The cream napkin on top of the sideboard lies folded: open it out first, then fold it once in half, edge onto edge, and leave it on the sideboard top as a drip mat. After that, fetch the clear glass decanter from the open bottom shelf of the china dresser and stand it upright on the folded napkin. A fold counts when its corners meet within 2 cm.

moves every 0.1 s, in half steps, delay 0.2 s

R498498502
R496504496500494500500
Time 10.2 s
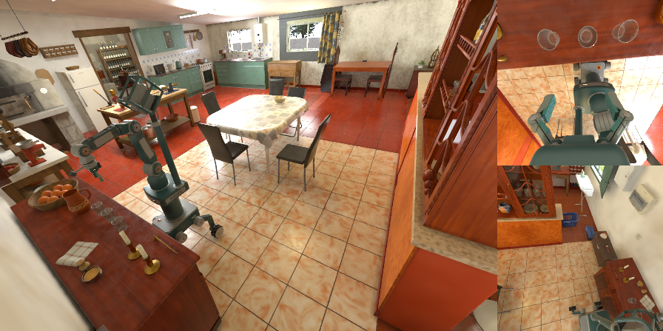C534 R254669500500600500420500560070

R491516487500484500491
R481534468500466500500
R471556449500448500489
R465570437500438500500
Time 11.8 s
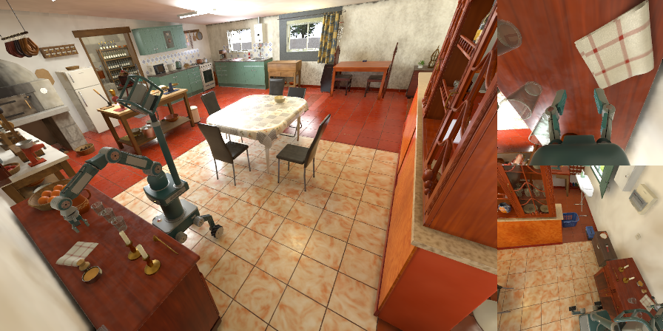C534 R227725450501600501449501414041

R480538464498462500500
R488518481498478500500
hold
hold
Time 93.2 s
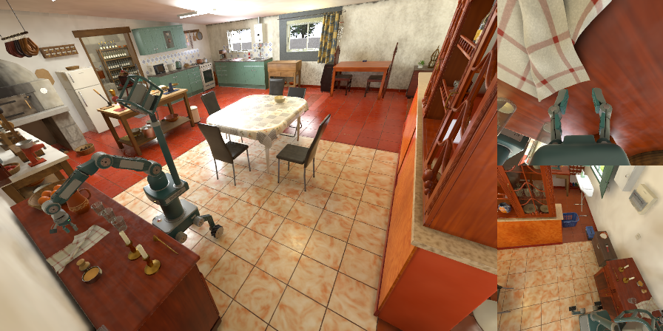C534 R196736465501600500403501477035

hold
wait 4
R502508496500486500500
R505522491500472500503
R507534487500462500500
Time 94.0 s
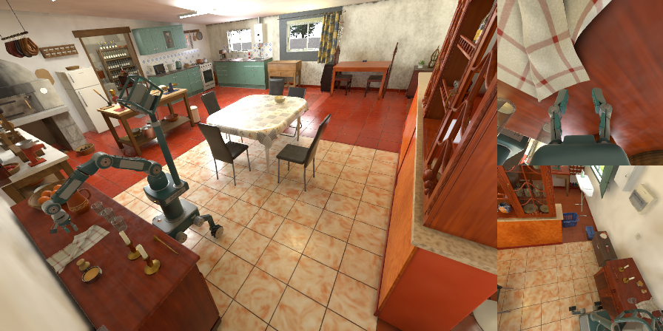C534 R196736464501600500403501476035

R507540485500458500500
R505536489500468500500
R504528498500484500500
R500518502
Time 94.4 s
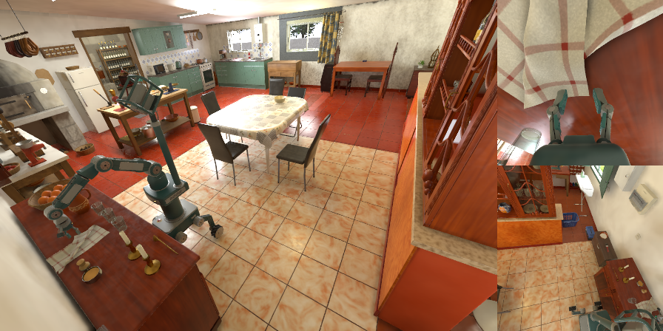C534 R197745461501600501414501449038

R500512502
R500504502498500500500
R500504502
hold
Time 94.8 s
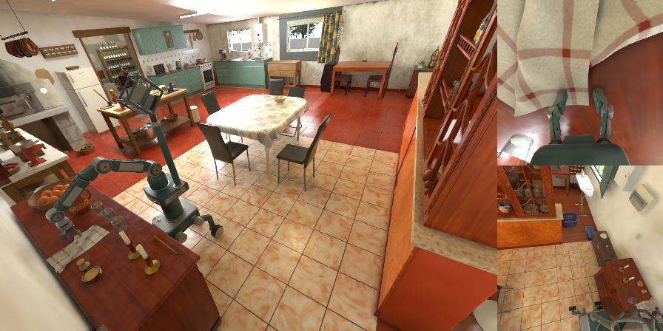C534 R197748461501600501415501447039

hold
R502502504500500502493
R505500506500500502488
R507500505
R505502506500500500493
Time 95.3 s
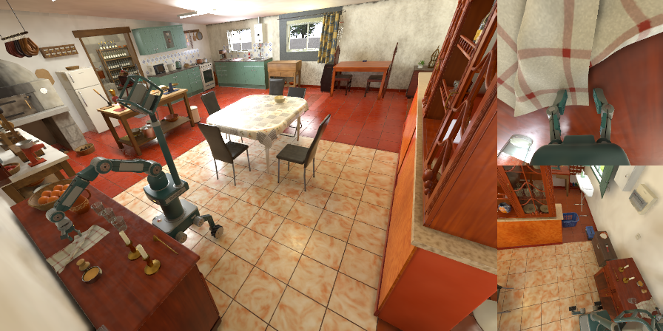C534 R198748461501600501416501446034

R505502508
R505502508500502500497
R505502506
hold
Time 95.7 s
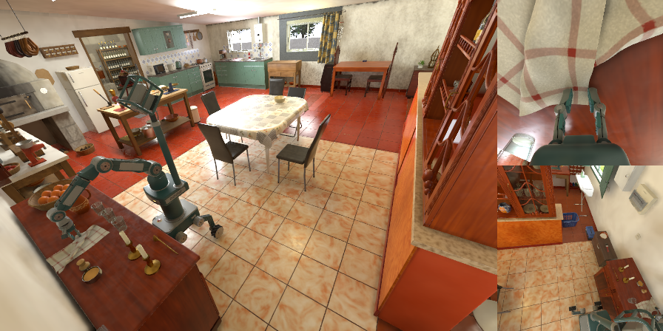C534 R198747462501600501416501446021

hold
R502492504498500500508
R504484504498500500518
R506486501498500502500
R510496501498500504500
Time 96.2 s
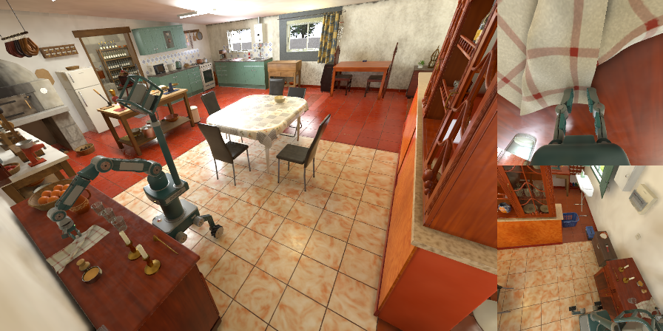C534 R199747462501600500415500447023

R508506501
R502510502
R498510502
R500504502498500500490
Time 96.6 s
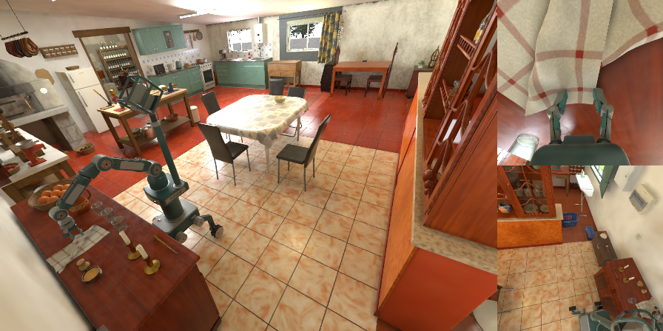C534 R201746462499600499415498447038

R502502504500500500490
R505502506500500500500
R505504508500500500497
R505504508500500500490
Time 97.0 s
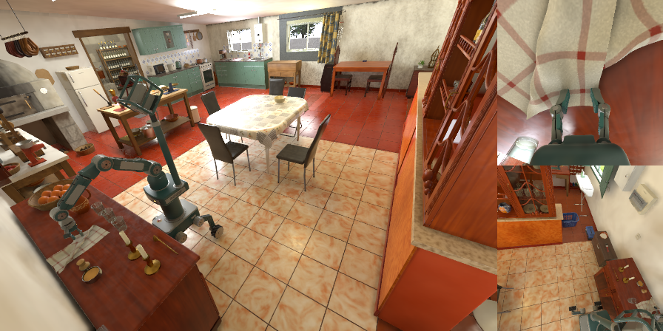C534 R201747462499600499416498447029

R505502508500500500490
hold
R503502506
hold
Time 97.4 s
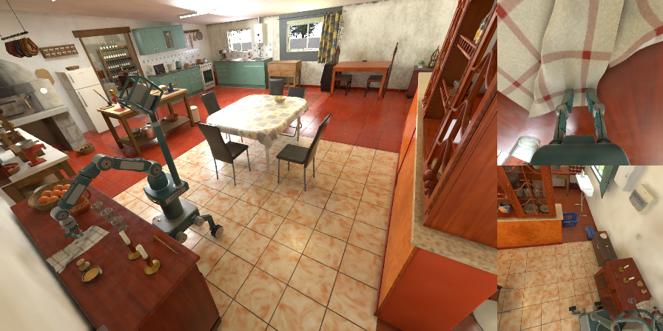C534 R202747462499600499416498446019

hold
hold
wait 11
R500500502500500500506
R498490502502500498500
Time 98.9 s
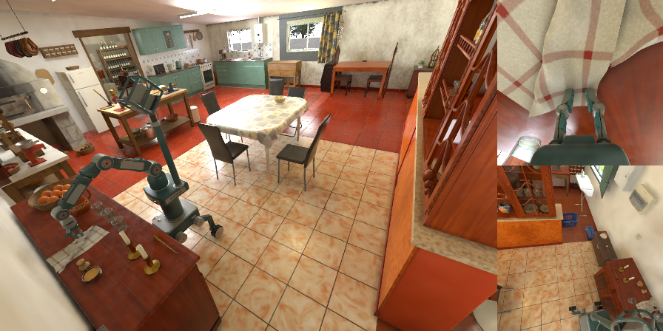C534 R202747463499600499416498446019

R498480500502502498522
R493478489502508498500
R492482477500514498500
R498494476502518498500
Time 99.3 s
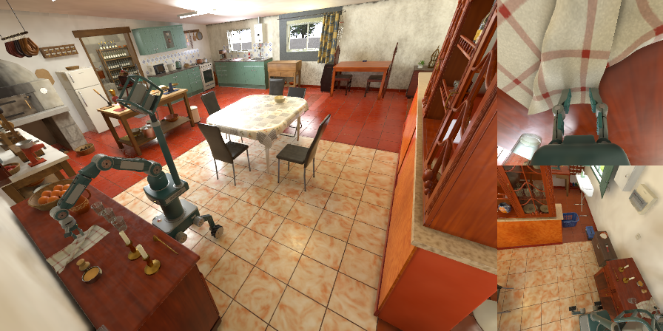C534 R202745462500600500415500448039

R506502483502518496500
R505514493
R502518500500504500500
R500516502
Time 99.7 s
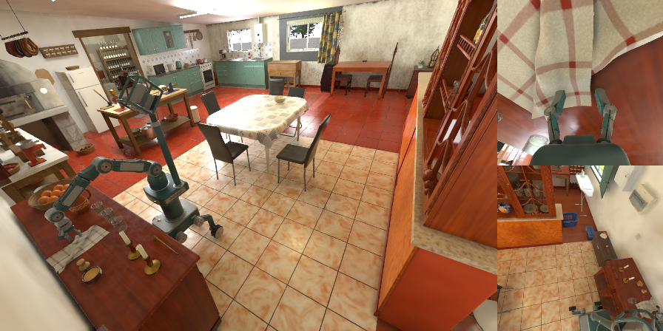C534 R201745457502600501410502457044

R500508502500500500494
R502502504
R505500506498500500489
R505502506
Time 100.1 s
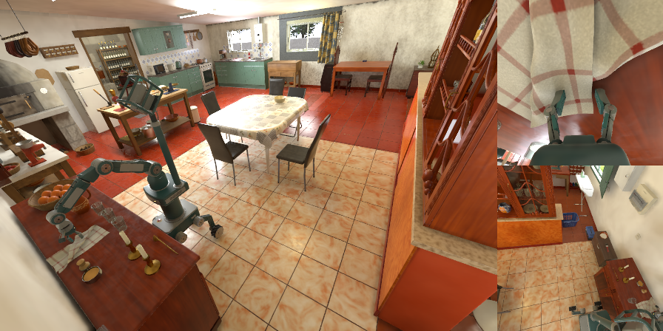C534 R202748457502600501409503459040

R505502506500500500490
R507502507500500500490
R507502505500500502490
R502502504500500502505
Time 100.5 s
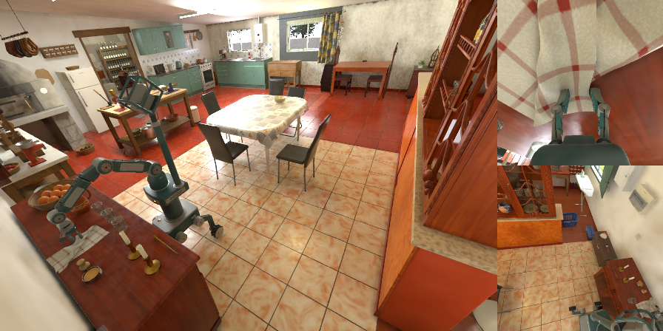C534 R203747457503600501409503459027

R500504504500498500508
hold
hold
hold
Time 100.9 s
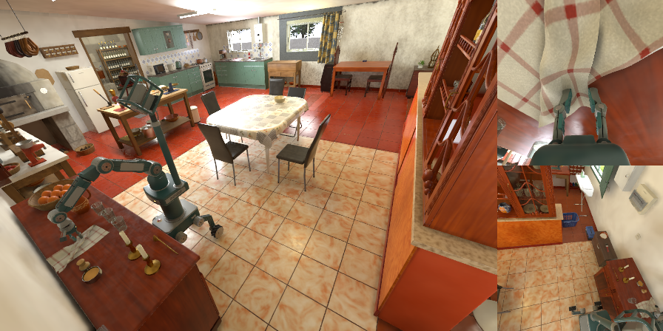C534 R203747458502600501409502459027

hold
R502502504500494500490
R505500506500490500490
R505502506500490502500
R502502504499494506505
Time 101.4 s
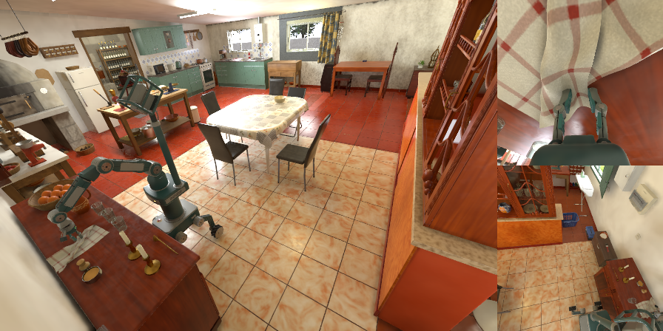C534 R204747458502600501410502457021

R504500504491496515500
R505498506486498524493
R505498506485500528496
R505498506485500530495
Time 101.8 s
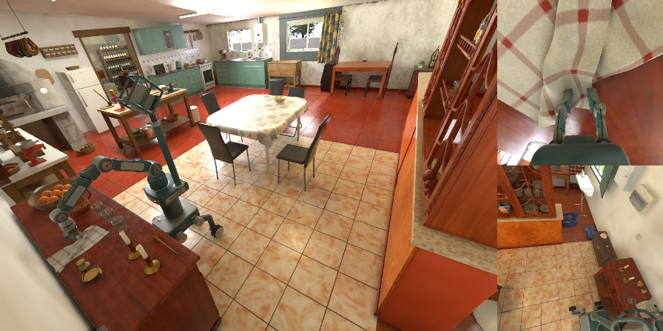C534 R204747458494600497412493453022

R507500507483500532500
R507500509481500532500
R507500507483500530500
R505500506487500525485
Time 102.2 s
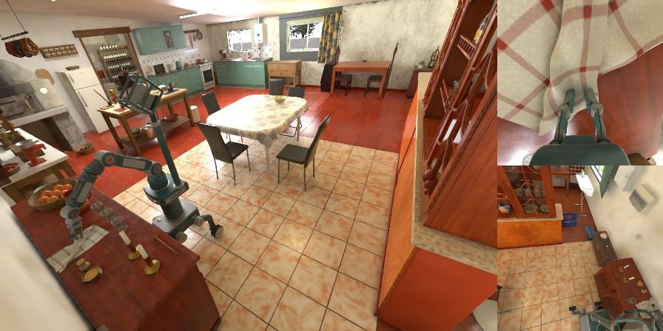C534 R205746459475596487415472455014

R507502507488500523500
R511502509490500519500
R511502509
R507502505498500502500
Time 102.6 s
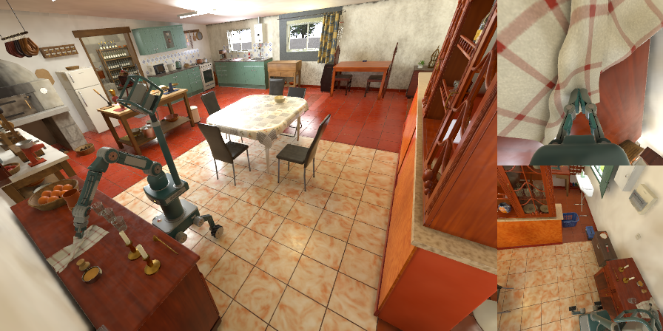C534 R207747460455586476424450459000

R502496504
R502488504
R505476506
R507466505
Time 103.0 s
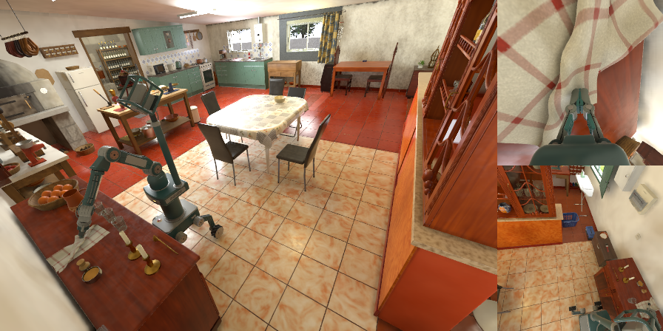C534 R208747460453585475425447460000

R507470505
R505480506
R502488504
hold
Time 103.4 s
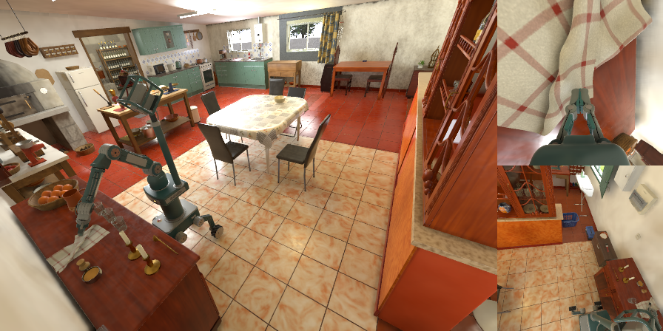C534 R210741461453585475425447460000

hold
R492500501507500489510
R484502500514500476528
R476504498518502464500
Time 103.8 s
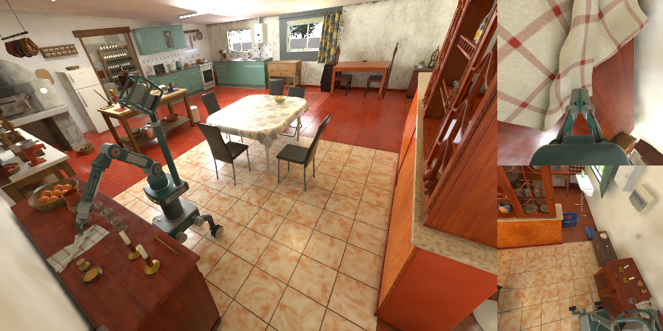C534 R210740461454585476425448460000

R475506494524502455536
R473508493525500451500
R473512493525500453504
R478518496518500464500
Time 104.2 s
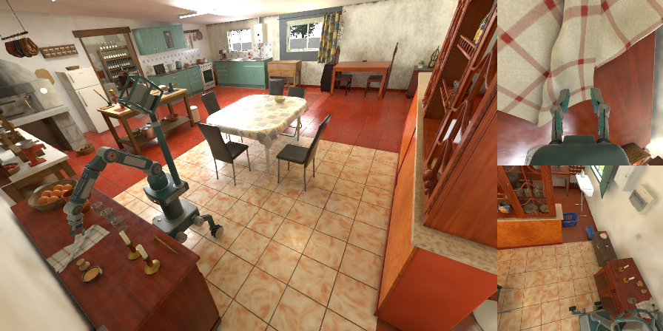C534 R205742460480598490414478455042

R486526497508500481500
R494522499501500494500
R498514502500500498493
R500504504500500500500
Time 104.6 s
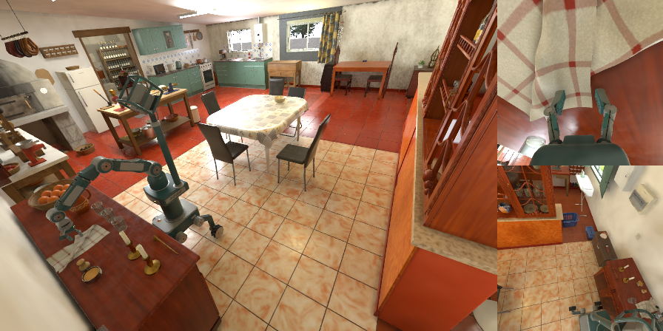C534 R201747458502600501411502454044

R503500506500500502485
R505500506
R507502507500500500490
R507502507500500500490
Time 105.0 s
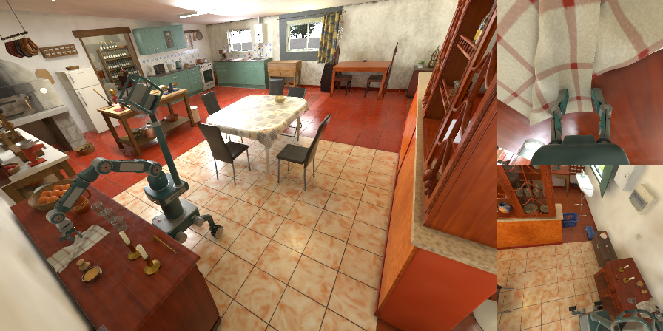C534 R201748458502600501411503454031

R505502508500500502490
R507502507
R507502507500500500494
R507502507
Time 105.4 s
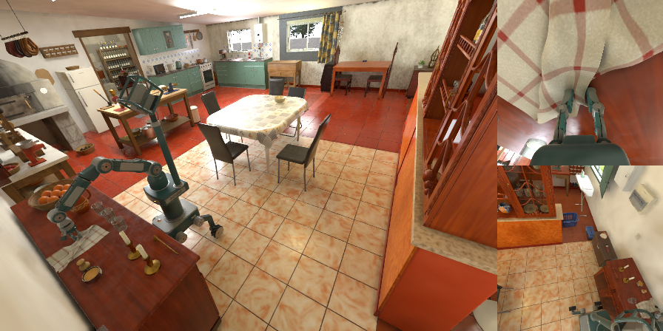C534 R202747459502600501411502454016

R505500506500500500494
R509500507500500502494
R511500509
R509500507500500502500
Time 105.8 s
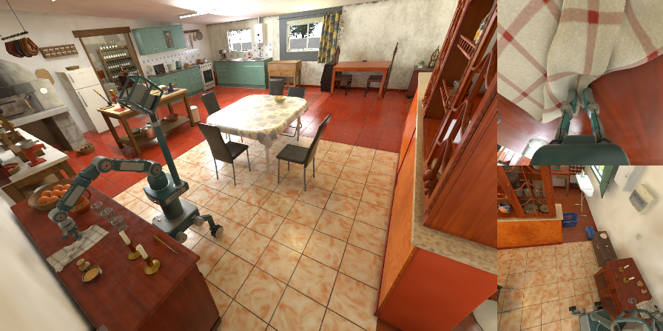C534 R204747460503600501411503454002

R505500506
R503496506
R504490504
R506478503
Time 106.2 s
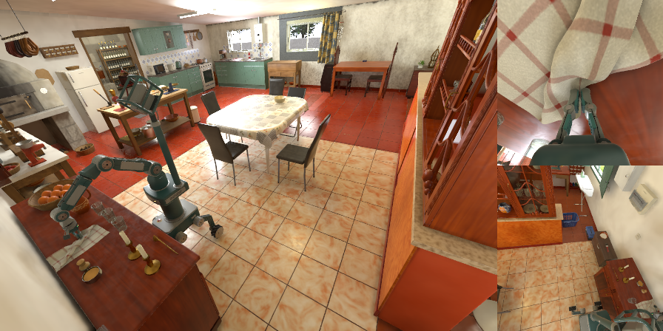C534 R205747461501600501411501454002

R507468505
R507468505
R505476506
R502484504
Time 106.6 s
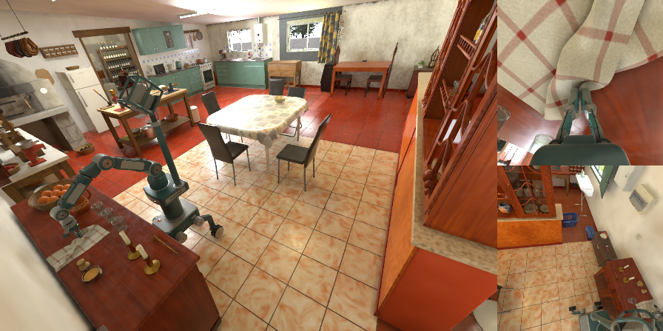C534 R206743461501600501411501454002

hold
R500496502
hold
hold
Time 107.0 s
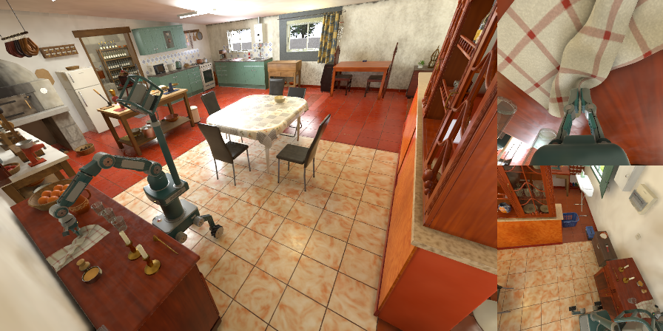C534 R207741461501600501411502454002

R502490504498504502500
R507482505497510506500
R515466509495522511500
R523452512494534517500
R533448511497542514500
R541456508501548508500
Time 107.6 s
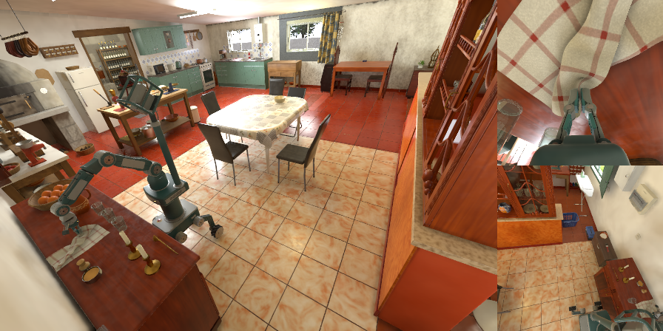C534 R209736462495600498406495465002

R547470503504554502500
R550482501506556495500
R552498499507556491500
R554514499507554487500
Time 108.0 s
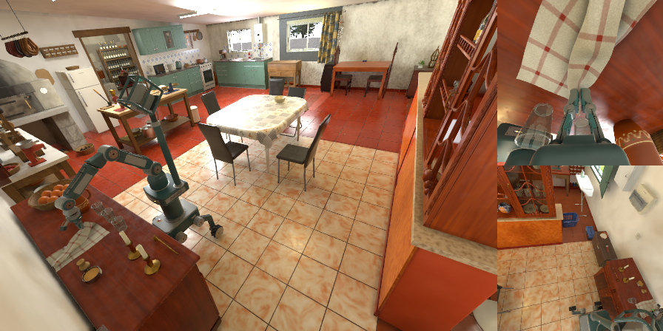C534 R219728463490599503401490501002

R550528499505550485500
R542534502505544485500
R536538502503536486500
R528536503501528490500
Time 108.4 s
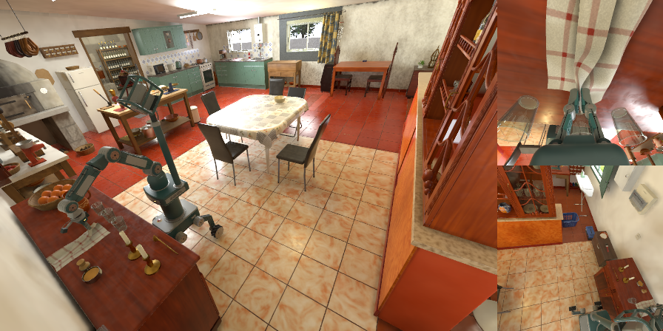C534 R230733462501600509408498539002

R518530502501520494500
R510518503502512496500
R504508504
R500500502500502498500
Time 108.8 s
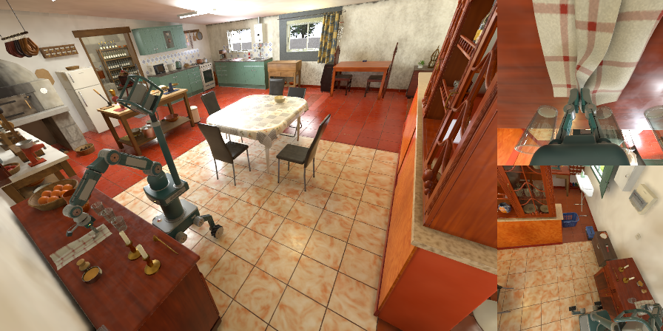C534 R235740462509599510416502555002

R500498502
hold
hold
hold
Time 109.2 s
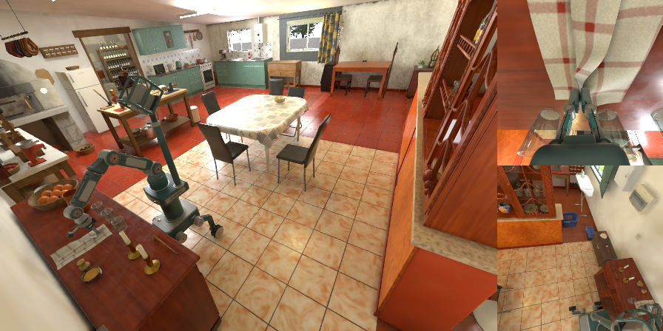C534 R236741462511599510418503557002

hold
R502498502503500506500
R506502499507500511500
R512506497512498517500
R516508496516498522500
R518508496519498526500
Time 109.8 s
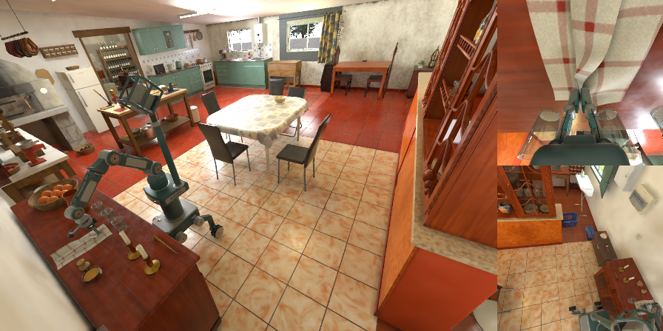C534 R236742461505599514418497557002

R518508496517500524500
R514506497514500521500
R508504499510498515506
R504500500505500508500
